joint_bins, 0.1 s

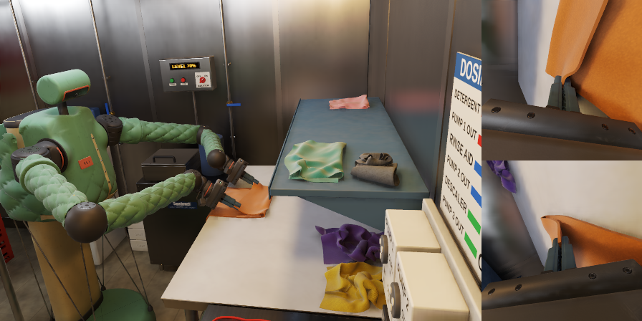R joints 85 35 -97 116 -156 71 -4, 820 -11 938, 82 14 -55, -54 -9 -84, 3. L joints 65 52 -74 120 21 -73 -16, 831 225 936, 84 4 -55, -54 -3 -84, 3. Torso joints 622. Base. Camera 1306 -1340 1646, -30 89 -34, 95 30 -8

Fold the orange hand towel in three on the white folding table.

128 128 128 129 128 128 128 2 128 128 128 129 128 127 128 2 128 128 128 128
